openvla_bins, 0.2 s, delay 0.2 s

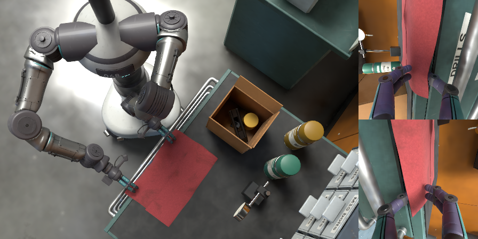R -149 222 1241, 75 62 22, 27 2 -96, 19, tips 0 -15 96, 8 15 97, -8 15 97. L -28 65 1271, 71 67 21, -25 -4 97, 19, tips 0 15 96, 8 -15 97, -8 -15 97. Camera 1257, 0 -19 -98

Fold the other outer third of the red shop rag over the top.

127 127 127 128 128 128 16 128 131 128 128 126 128 128 126 128 127 127 127 128 128 128 15 128 126 128 128 130 128 128 130 128
